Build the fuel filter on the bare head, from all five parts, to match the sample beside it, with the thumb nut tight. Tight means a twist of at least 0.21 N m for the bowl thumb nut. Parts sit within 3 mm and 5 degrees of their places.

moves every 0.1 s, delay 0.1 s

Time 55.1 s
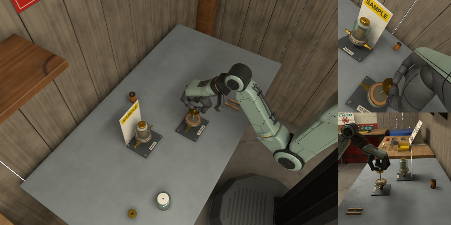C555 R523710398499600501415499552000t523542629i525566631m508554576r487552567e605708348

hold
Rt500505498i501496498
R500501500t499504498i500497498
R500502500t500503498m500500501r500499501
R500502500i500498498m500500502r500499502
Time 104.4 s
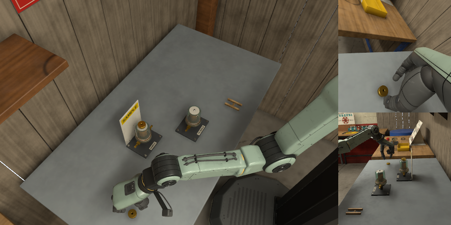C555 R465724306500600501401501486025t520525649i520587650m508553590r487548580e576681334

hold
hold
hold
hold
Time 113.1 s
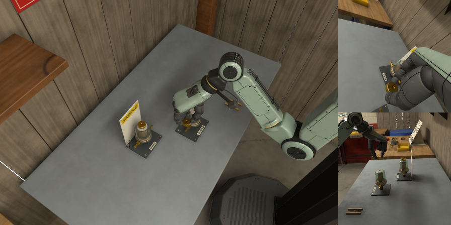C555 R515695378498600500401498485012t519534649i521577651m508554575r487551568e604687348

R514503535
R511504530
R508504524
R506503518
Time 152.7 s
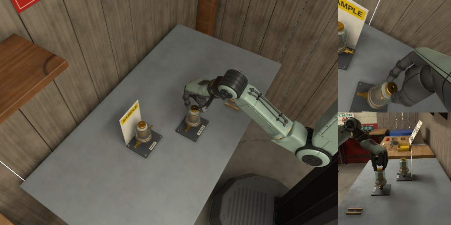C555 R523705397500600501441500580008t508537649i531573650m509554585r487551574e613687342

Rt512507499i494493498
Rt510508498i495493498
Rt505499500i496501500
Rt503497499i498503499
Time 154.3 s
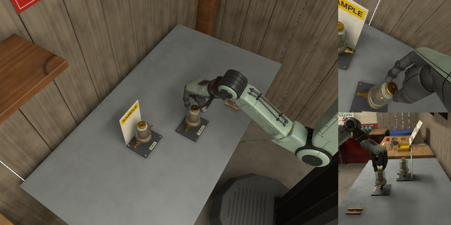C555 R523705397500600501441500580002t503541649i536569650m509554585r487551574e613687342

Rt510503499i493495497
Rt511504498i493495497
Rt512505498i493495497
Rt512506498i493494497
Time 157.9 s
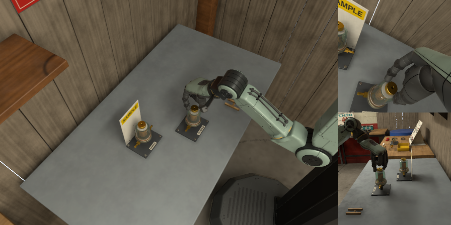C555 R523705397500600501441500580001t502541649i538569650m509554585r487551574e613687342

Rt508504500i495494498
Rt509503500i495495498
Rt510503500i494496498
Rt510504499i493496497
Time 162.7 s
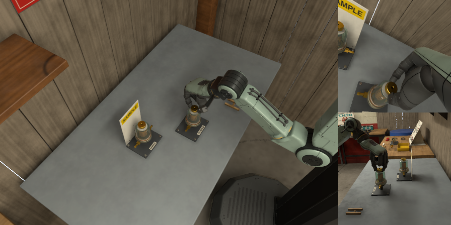C555 R523705397500600501441499580012t516533649i523575650m509554585r487551574e614687342

Rt503497500i499503500
Rt501496500i499505500
Rt498497500i503504500
Rt491500500i509500500
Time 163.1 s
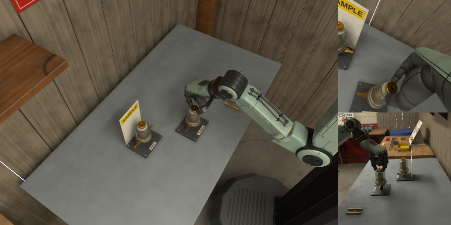C555 R523705397500600501441500580018t519530649i521580650m509554585r487551574e613687342

Rt485505500i515495500
Rt484509500i515491500
Rt490510499i509491499
Rt499510499i501491499
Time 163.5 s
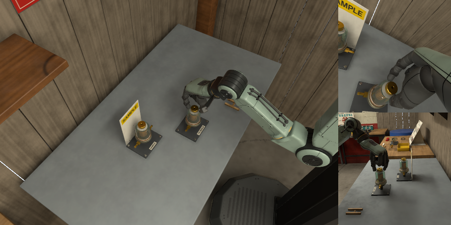C555 R523705397500600501441500580010t501535649i539574651m509554585r487551574e613687342

Rt506510499i495491498
Rt508509500i494491498
Rt508504500i495494498
Rt509504500i495495498
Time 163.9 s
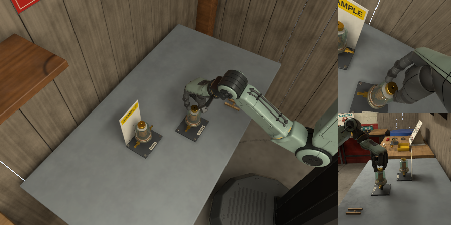C555 R523705397500600501441500580000t502542649i537569650m509554585r487551574e613687342

Rt510503500i494495498
Rt510503499i493496498
Rt511504498i492495497
Rt512505498i492495497
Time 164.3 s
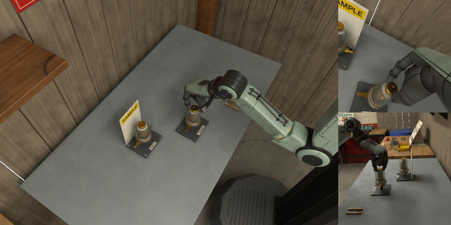C555 R523705397500600501441500580007t507537649i532573651m509554585r487551574e613687342

Rt512506498i493494497
Rt511508498i495493498
Ri497492498
Rt503499500i497502500
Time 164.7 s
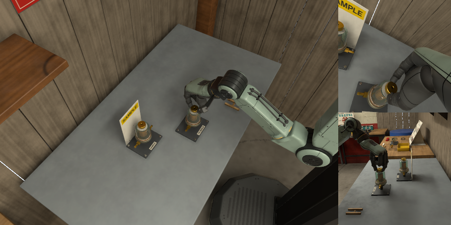C555 R523705397500600501441499580013t517533649i523576650m509554585r487551574e614687342

Rt502496500i499505500
Rt500496500i501505500
Rt494498500i506502500
Rt487503500i513497500
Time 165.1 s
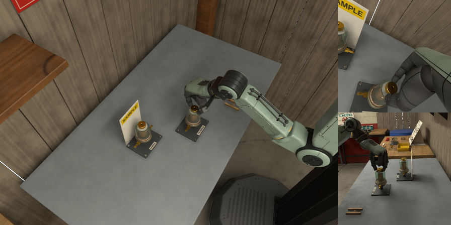C555 R523705397500600501441500580019t518529649i522580650m509554585r487551574e613687342

Rt484508500i516492500
Rt488510500i512491500
Rt495509499i504492499
Rt503509499i497491498
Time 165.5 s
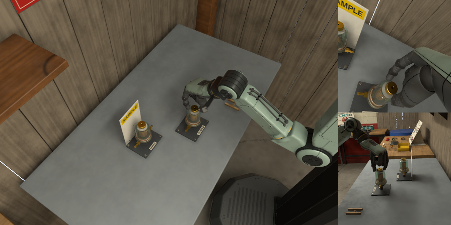C555 R523705397500600501441500580007t501537649i539572650m509554585r487551574e613687342

Rt507509499i494491498
Rt508505501
Rt508504500i495494498
Rt509503500i495495498
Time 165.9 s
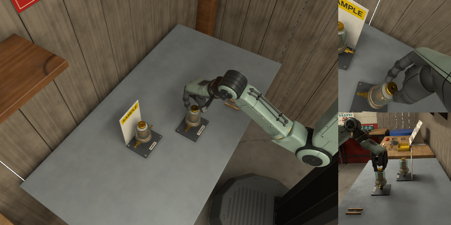C555 R523705397500600501441500580001t503541649i537569650m509554585r487551574e613687342

Rt510503499i493495498
Rt511504499i493495498
Rt512504498i493495497
Rt512506498i493494497
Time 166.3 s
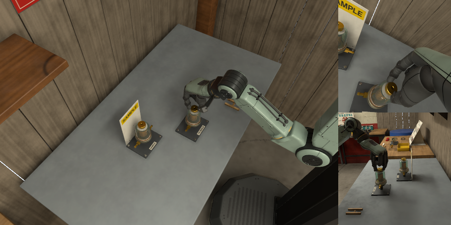C555 R523705397500600501441499580008t508536649i530573651m509554585r487551574e613687342

Rt511507498i493494497
Rt510508498i495493498
Rt505499500i497501500
Rt503497500i499504500
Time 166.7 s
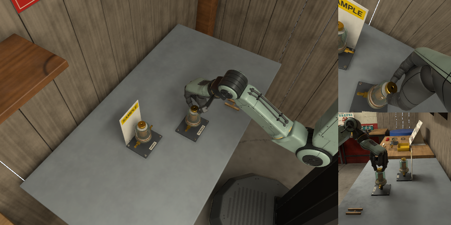C555 R523705397500600501441499580013t517533649i522576650m509554585r487551574e614687342

Rt501496500i499505500
Rt496497500i503503500
Rt489501500i510499500
Rt484506500i516494500
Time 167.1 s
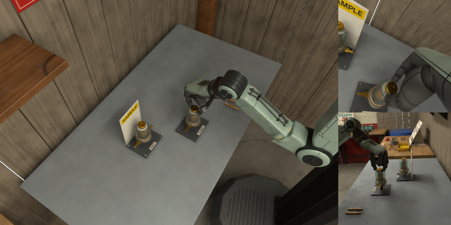C555 R523705397500600501441500580019t516529649i523580650m509554585r487551574e613687342

Rt485509500i515491500
Rt492509500i507492500
Rt501510500i499492499
Rt507510499i495491498
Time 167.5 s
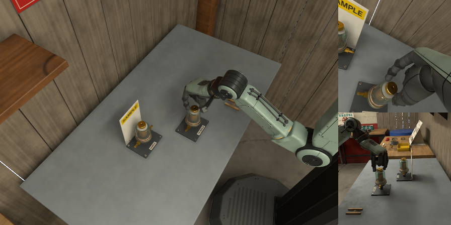C555 R523705397500600501441500580006t500538649i539571651m509554585r487551574e613687342

Rt508509499i494490497
Rt508505500i495494498
Rt509503500
Rt510503500i494495498
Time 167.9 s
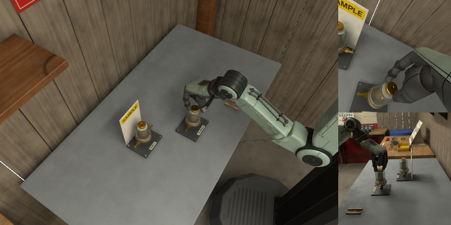C555 R523705397500600501441499580002t503541649i536570650m509554585r487551574e613687342

Rt511503499i493496498
Rt512504498i492495497
Rt512505498i492495497
Rt512506498i493494497
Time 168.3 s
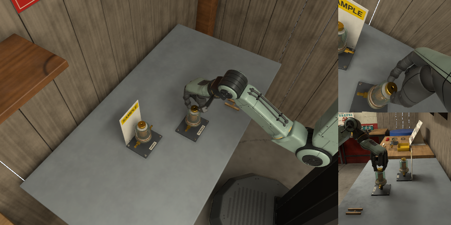C555 R523705397500600501441499580009t509535649i529574651m509554585r487551574e614687342

Rt511508498i495493498
hold
Rt505498500i498503500
Rt503495500i499505500
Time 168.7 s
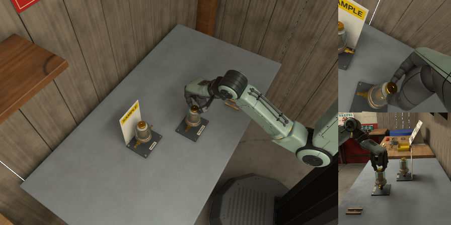C555 R523705397500600501440499580013t517533649i522576650m509554585r487551574e614687342

Rt500496500i501505500
Rt492499500i507501500
Rt485504500i514496500
Rt483509500i516492500
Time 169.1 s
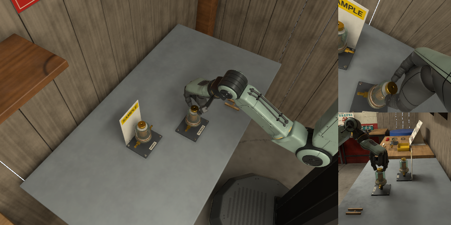C555 R523705397500600501441500580019t514529649i526580650m509554585r487551574e613687342

Rt489510500i511491500
Rt498509499i503491499
Rt505510499i496491498
Rt508509499i493491497
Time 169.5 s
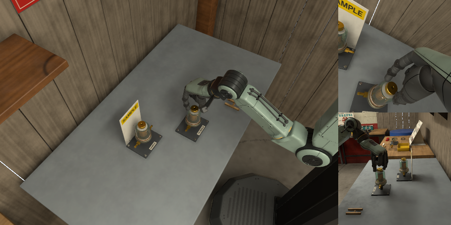C555 R523705397500600501441500580002t501540649i539570650m509554585r487551574e613687342

Rt508505500i495494498
Rt508504500i495494498
Rt509503500i495495498
Rt511503499i494496498
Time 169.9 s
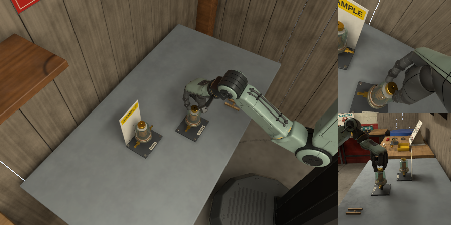C555 R523705397500600501441500580002t503540649i536570650m509554585r487551574e613687342

Rt512503499i493496498
Rt513504499i492496498
Rt514505499i492495498
Rt513507498i493494497
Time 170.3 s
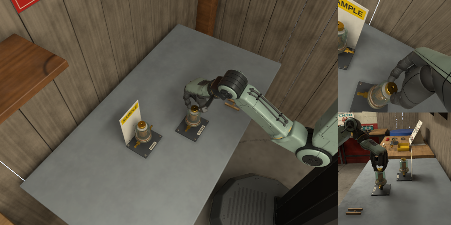C555 R523705397500600501440500580010t510535649i528574651m509554585r487551574e613687342

Rt511508498
Rt506498500i497502500
Rt504496500i499504500
Rt503496500i500505500
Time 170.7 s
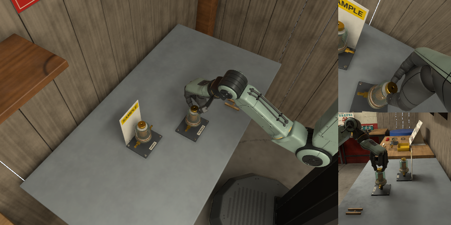C555 R523705397500600501440500580014t517532649i521577650m509554585r487551574e613687342

Rt496498500i505503500
Rt488502500i512499500
Rt483507500i515493500
Rt485509500i513491500
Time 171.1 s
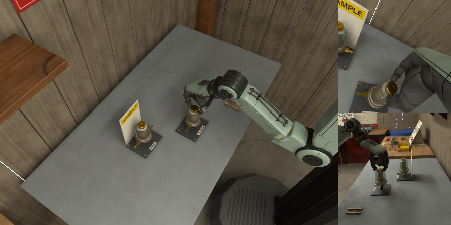C555 R523705397500600501441500580017t510530649i530579650m509554585r487551574e613687342

Rt494509500i506491500
Rt503510500i499491499
Rt508510499i494490498
Rt509506500i494492498
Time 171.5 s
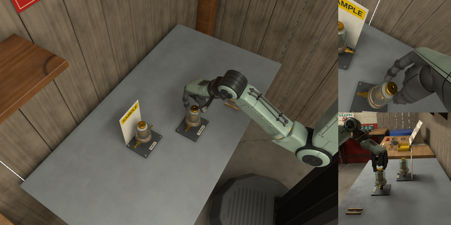C555 R523705397500600501441500580001t502541649i538569650m509554585r487551574e613687342

Rt508504500i495494498
Rt509504500i495495498
Rt510503499i494496497
Rt511503499i493496497
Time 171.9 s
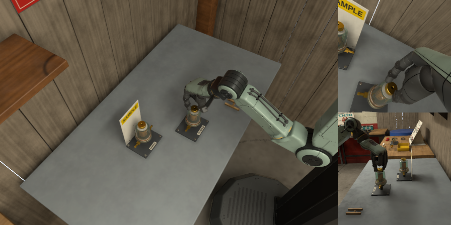C555 R523705397500600501441500580003t504540649i535570650m509554585r487551574e613687342

Rt512503499i492496498
Rt513504499i492495498
Rt514505499i493494498
Rt514507499i495493498
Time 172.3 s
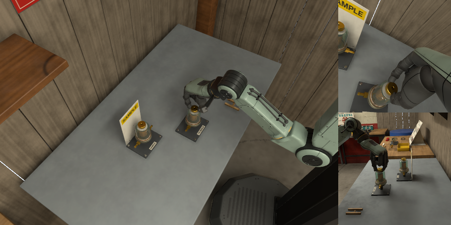C555 R523705397500600501440499580010t509535648i526575650m509554585r487551574e613687342

Rt509498500i496502500
Rt508496500i498504500
Rt506495500i499506500
Rt499497500i503504500
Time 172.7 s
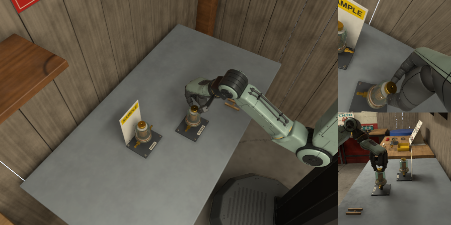C555 R523705397500600501440499580016t518531649i521578650m509554585r487551574e614687342

Rt491500500i509500500
Rt484505500i514495500
Rt484509500i515491500
Rt490509500i509491500
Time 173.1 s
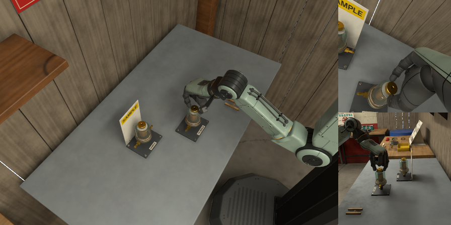C555 R523705397500600501441500580015t506532649i533577651m509554585r487551574e613687342

Rt499509500i501491499
Rt506510500i495491498
Rt508509499i494490497
Rt508505500i495494498
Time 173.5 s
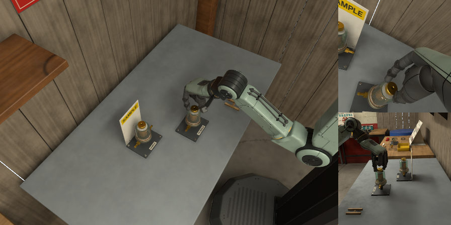C555 R523705397500600501441500580001t502541649i537569650m509554585r487551574e613687342

Rt508504500
Rt509503500i494495498
Rt511503499i493496497
Rt513503499i492496497
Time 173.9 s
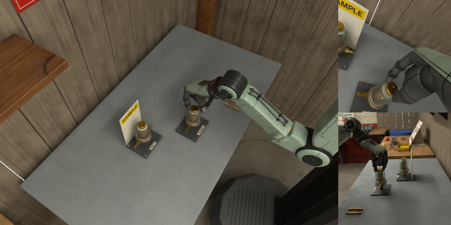C555 R523705397500600501441500580003t504540649i534571651m509554585r487551574e613687342

Rt514503499i493495498
Rt514505499i493494498
Rt513506498i494493498
Rt512508498
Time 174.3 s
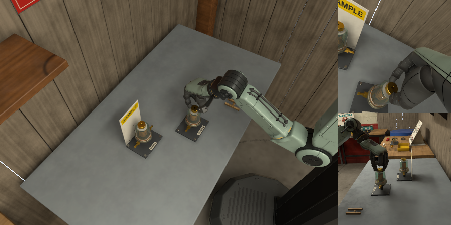C555 R523705397500600501440499580011t511534649i525575651m509554585r487551574e613687342

Rt507498500i497502500
Rt506495500i499506500
Rt503495500i500506500
Rt495498500i506502500
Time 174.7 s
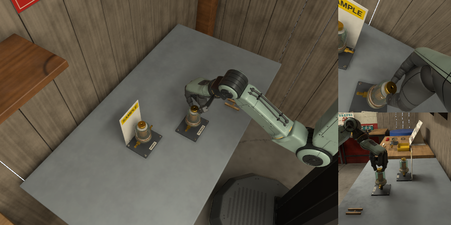C555 R523705397500600501440500580017t518530649i521579650m509554585r487551574e614687342

Rt487503500i513497500
Rt483508500i516492500
Rt487510500i512491499
Rt495509500i504492499
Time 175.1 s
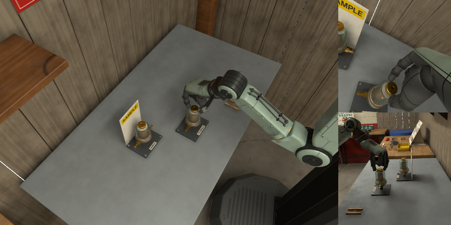C555 R523705397500600501441500580012t503533649i537575651m509554585r487551574e613687342

Rt504510500i497491499
Rt508510499i494491498
Rt508505500
Rt508504500i495495498
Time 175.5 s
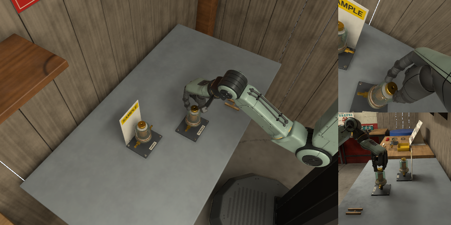C555 R523705397500600501441500580000t502542649i537569650m509554585r487551574e613687342

Rt509503500i495495498
Rt510503500i494496498
Rt512503499i493496497
Rt514503499i492496497
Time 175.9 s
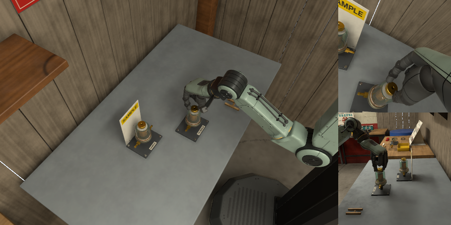C555 R523705397500600501440499580004t504540648i533571650m509554585r487551574e613687342

R500500499t515503499i493495498
Rt515503499i493494498
Rt516504499
R499500497t511496501i496502500
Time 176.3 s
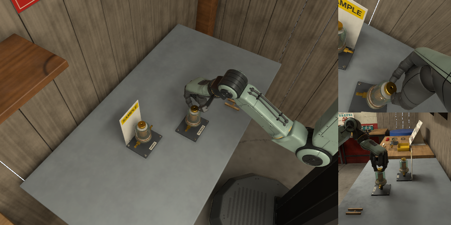C555 R524705398500600501440499580009t510536648i523574650m509554585r487551574e614687342

Rt507495501i498505500
Rt504495500i499505500
Rt498497500i504503500
Rt490501500i511499500
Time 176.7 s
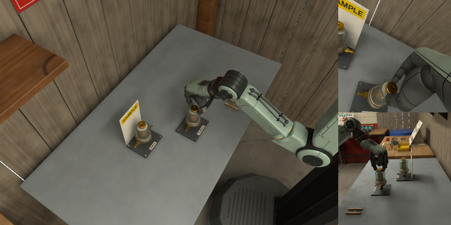C555 R523705397500600501441500580018t518530649i521580650m509554585r487551574e614687342

Rt484506500i516494500
Rt484509500i514492500
Rt492509500i507492500
Rt501509500i500492499
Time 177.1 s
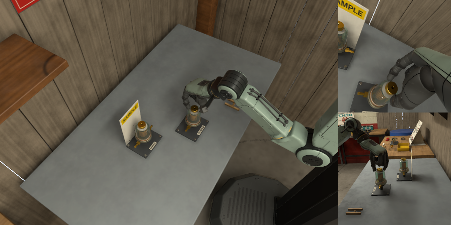C555 R523705397500600501441500580009t500535649i538574650m509554585r487551574e613687342

Rt507510500i495490498
Rt508509499i494490497
Rt508505500i495494499
Rt508504500i495495498
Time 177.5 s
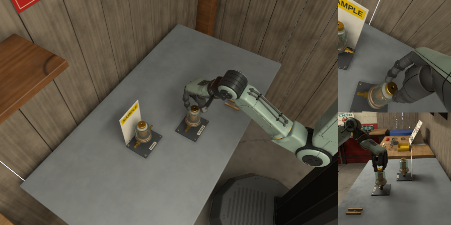C555 R523705397500600501441500580000t503542649i537568650m509554585r487551574e613687342

Rt510503500i494496498
Rt511503499i493496497
Rt513502499i492496498
Rt515503499i493495498
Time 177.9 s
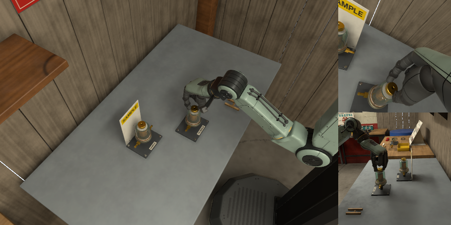C555 R523705397500600501440499580004t504539648i531572650m509554585r487551574e614687342

Rt515504499i493495498
Rt516505499i494494498
hold
Rt511503500i499496499
